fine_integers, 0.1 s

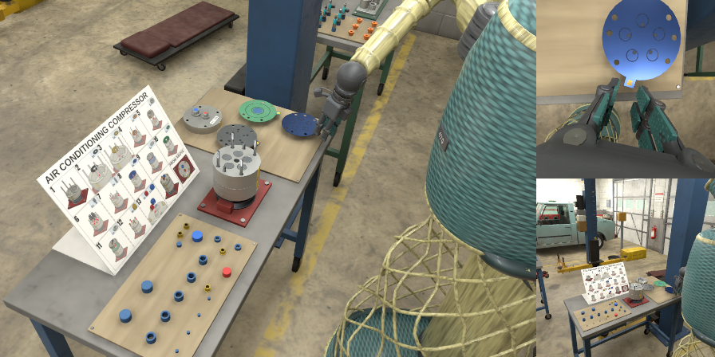R 362 -467 50, 18 -14 -97, -64 -77 -1, 30. Camera 567 762 991, -2 -72 -69, -100 -4 7
36222,-46661,5006,28750,-10336,3318,2993

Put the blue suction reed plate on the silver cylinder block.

36537,-47196,3252,28775,-10275,3309,2993
